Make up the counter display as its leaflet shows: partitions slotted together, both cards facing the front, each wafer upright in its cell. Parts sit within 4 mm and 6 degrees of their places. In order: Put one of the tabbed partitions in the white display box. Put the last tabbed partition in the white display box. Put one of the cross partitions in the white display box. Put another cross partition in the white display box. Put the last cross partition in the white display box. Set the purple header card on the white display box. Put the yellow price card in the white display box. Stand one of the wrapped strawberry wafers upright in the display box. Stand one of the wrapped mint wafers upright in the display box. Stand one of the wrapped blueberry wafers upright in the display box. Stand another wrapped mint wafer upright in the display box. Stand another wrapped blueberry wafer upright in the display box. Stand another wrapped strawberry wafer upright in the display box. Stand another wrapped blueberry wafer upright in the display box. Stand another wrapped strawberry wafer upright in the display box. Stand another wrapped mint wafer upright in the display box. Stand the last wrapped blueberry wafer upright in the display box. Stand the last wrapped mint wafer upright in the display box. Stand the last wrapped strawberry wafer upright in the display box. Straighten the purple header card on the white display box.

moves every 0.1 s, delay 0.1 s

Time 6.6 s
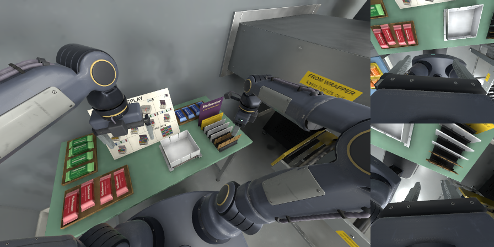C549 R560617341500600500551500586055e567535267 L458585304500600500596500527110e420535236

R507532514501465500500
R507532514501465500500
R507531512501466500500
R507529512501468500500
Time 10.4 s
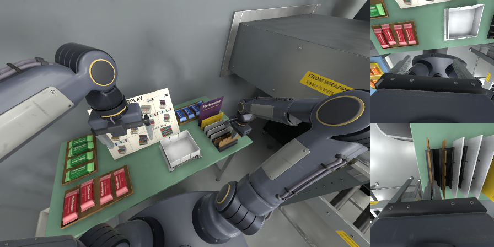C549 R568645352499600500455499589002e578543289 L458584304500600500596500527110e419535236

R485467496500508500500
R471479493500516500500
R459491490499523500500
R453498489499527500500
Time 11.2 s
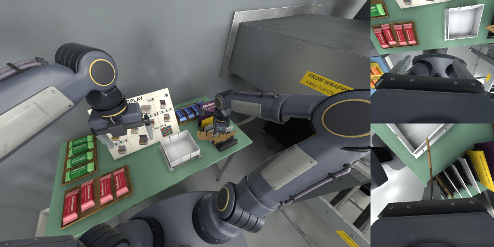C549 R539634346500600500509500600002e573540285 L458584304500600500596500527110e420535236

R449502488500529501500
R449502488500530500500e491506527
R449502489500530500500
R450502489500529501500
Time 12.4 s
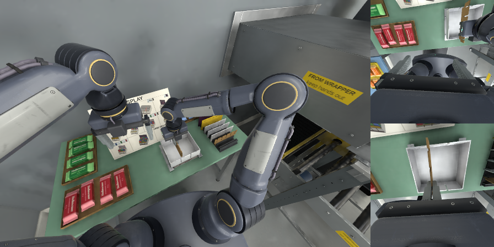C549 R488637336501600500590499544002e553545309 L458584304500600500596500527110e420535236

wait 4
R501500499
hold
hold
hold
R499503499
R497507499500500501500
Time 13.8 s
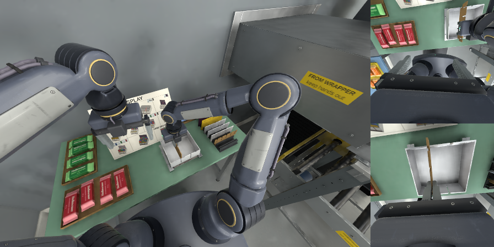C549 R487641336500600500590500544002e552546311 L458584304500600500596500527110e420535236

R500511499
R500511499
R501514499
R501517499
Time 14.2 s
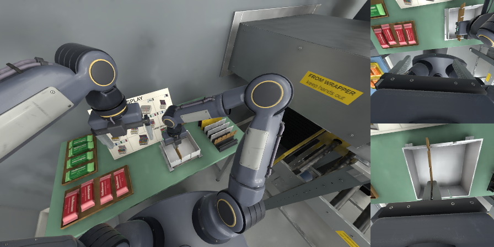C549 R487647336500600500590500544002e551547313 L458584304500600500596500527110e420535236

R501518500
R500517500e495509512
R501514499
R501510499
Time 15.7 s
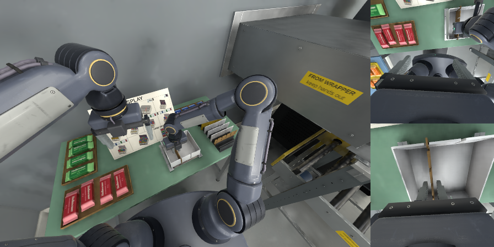C549 R487657336500600500589500545022e548551319 L458584304500600500596500527110e420535236

R500482499
R500479500
R502480500
R509484502499495500500
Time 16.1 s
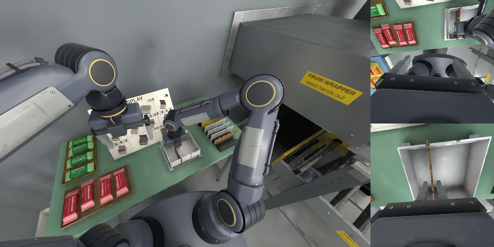C549 R487651336500600500589500545022e550549316 L458584304500600500596500527110e420535236

R518490505498489499500
R532491511497481499500
R545491514496474500500
R553491517495469500500
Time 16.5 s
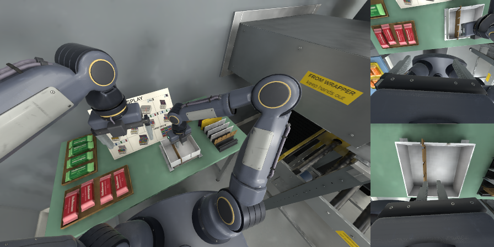C549 R495645339501600498581501559022e557547312 L458584304500600500596500527110e420535236

R555492517495467500500
R555493517495467501500 L500500499
R556494518496466502500e525504489
R555497517497466502500
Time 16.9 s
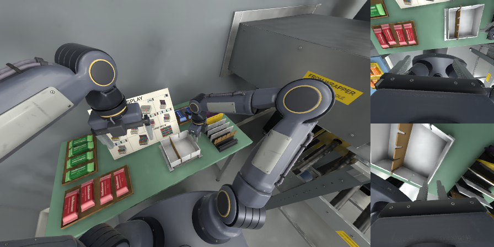C549 R519642346502600491544508589022e570547306 L458584304500600500596500527110e420535236

R558501518499465502500
R557505517503466503500
R558507516505466504500
R549506513506471504500
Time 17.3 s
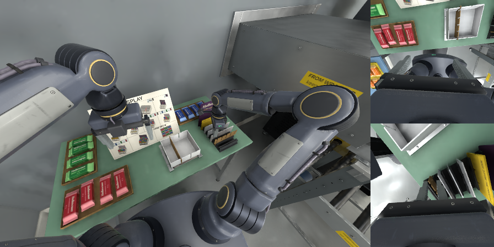C549 R544642355503600491494509599022e579548300 L458584304500600500596500527110e419535236

R542505512506475503500
R528502508505483501500
R516500504503490500500
R507500501
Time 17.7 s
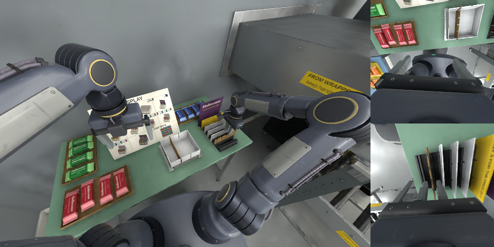C549 R562645360500600499459501591022e584549295 L458584304500600500596500527110e419535236

hold
R499499499
hold
hold
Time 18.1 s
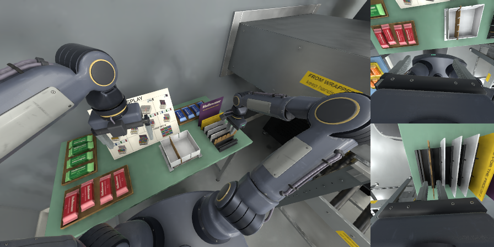C549 R564645360500600500455500589022e584549295 L458584304500600500596500527110e419535236

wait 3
R499499498500499500500
hold
R499499499500500500500
hold
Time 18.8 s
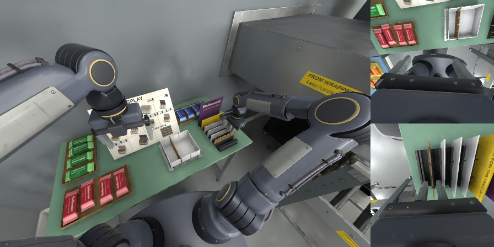C549 R564645360500600500455500589022e584549294 L458584304500600500596500527110e419535236

hold
R500507499
R500515499
R500520499e508510509
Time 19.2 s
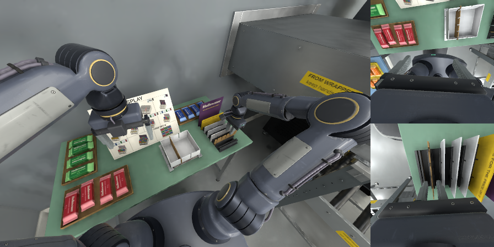C549 R564646361500600500455500589022e584549295 L458584304500600500596500527110e419535236

R499520499
R499517499
R499512499501500500478
R499506499
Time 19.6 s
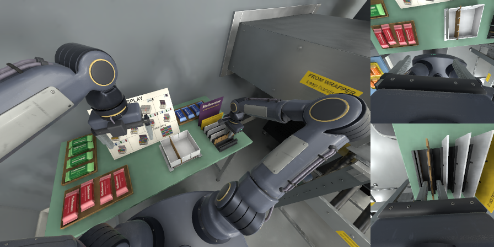C549 R564655361500600500455500589022e587553299 L458584304500600500596500527110e419535236

hold
R500499499
hold
hold
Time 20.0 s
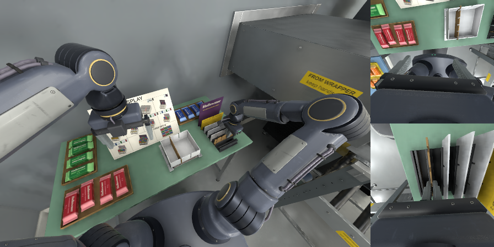C549 R564657360500600500455500589003e587554300 L458584304500600500596500527110e419535236

R500497500
R500488500
R499477500
R498468499
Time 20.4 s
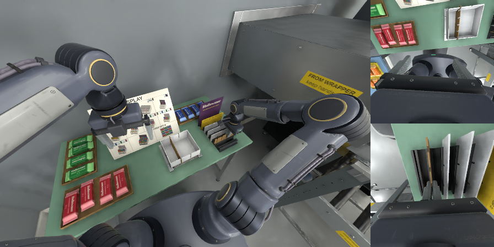C549 R564656360500600500455500589002e587553299 L458584304500600500596500527110e419535236

R498463499
R496462497500503500500
R489466496500508500500
R478479493500516500500
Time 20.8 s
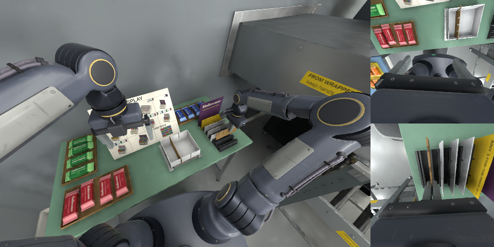C549 R563640360500600500457500590002e583547292 L458584304500600500596500527110e419535236

R467490489500523500500
R461498487499527500500
R460501487499528500500
R459502487500529500500
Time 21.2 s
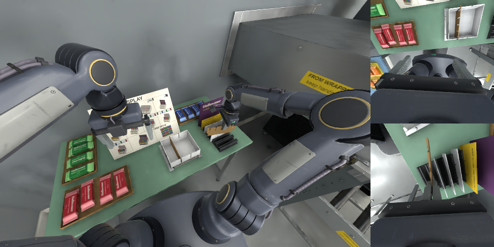C549 R550634357500600500487500599002e578544291 L458584304500600500596500527110e420535236

R460502487500529500500
R458502486500530501500
R459502487500529501500
R460502487500529500500e492503516
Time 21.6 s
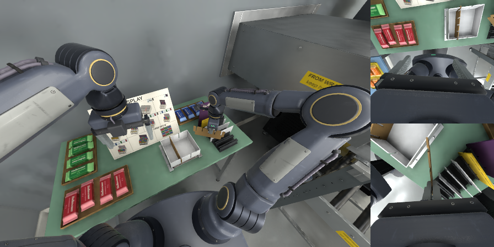C549 R532635351500600500531500595002e574544295 L458584304500600500596500527110e420535236

R459501487500529500500e490503518
R459502487500529500500e486503518
R461502487500529500500e484502516
R465501489500525501500
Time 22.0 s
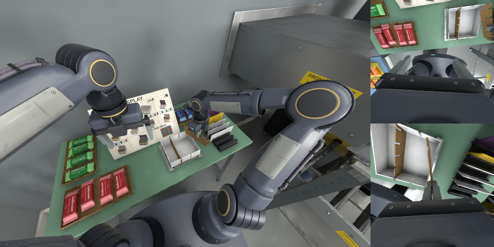C549 R516636347501600500564500577002e569545302 L458585304500600500596500527110e420535236

R472501491500520501500
R481501493500515501500
R488500496501509500500
R494499497500504500500
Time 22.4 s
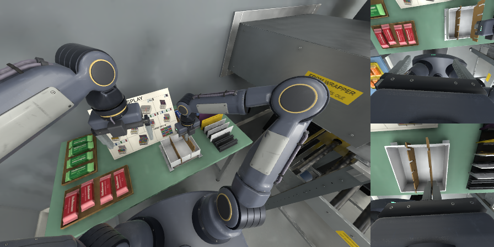C549 R502637342500600500588500548002e563546307 L458584304500600500596500527110e420535236

hold
hold
hold
hold
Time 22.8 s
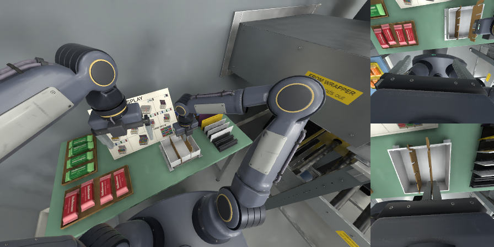C549 R500637342500600499589500545002e562546308 L458584304500600500596500527110e420535236

hold
hold
R501500500
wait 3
R500494498503500501500
R501490497504500502500
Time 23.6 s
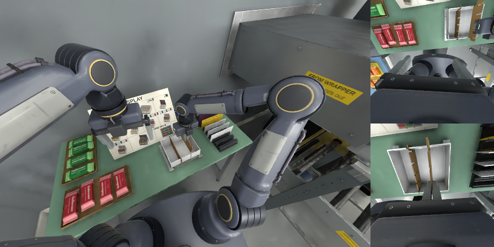C549 R500637342500600499589500545002e562546308 L458584304500600500596500527110e420535236

R501492497503500501500
R500498499
R500504500
R500509499
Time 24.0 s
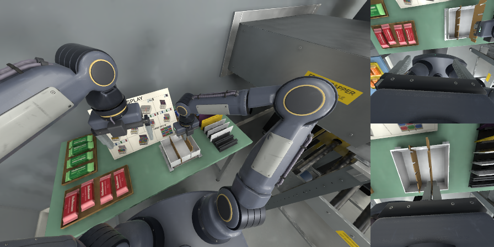C549 R500635342499600504589499545002e563544304 L458584304500600500596500527110e420535236

R500511498
R500511499
R500511499
R500512499
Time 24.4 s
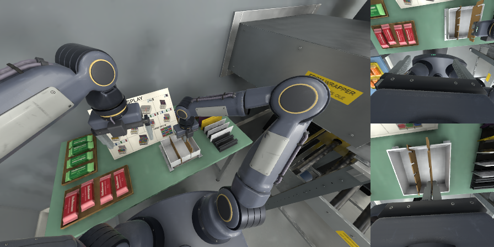C549 R500639342499600503589499545002e562545307 L458584304500600500596500527110e420535236

R500512499
R500513499
R500516499
R500519499
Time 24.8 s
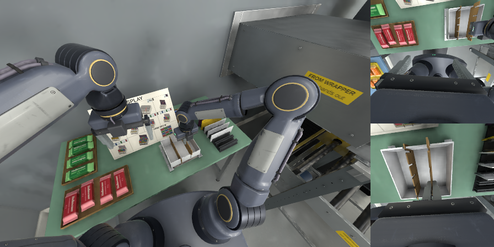C549 R500644342499600503589499545002e561547310 L458584304500600500596500527110e420535236

R501518499
R501514499
R500507499
hold
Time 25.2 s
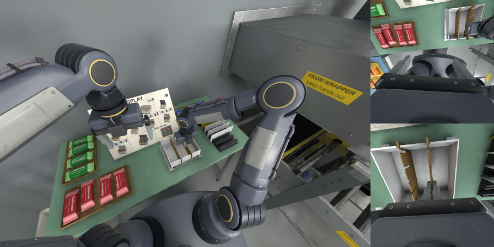C549 R500653342499600503589500545002e560549314 L458584304500600500596500527110e420535236

hold
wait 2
R500501499
R500502499
R500503499
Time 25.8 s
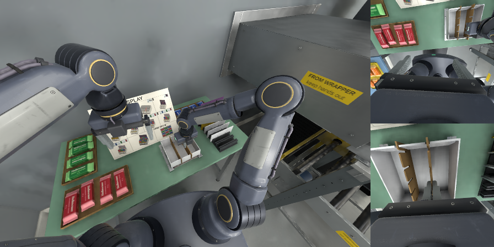C549 R500654342499600504589499545002e559549314 L458584304500600500596500527110e420535236

R501503499
R501502499
R500502499
R500503499e502504505
